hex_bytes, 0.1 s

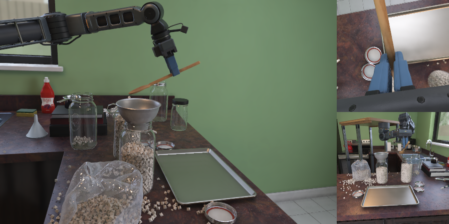R 30 105 982, 41 91 11, 28 -1 -96, 10. Camera 472, 2 26 97, 100 -6 0

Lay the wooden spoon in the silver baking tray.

82280892087B7A56C9FF6
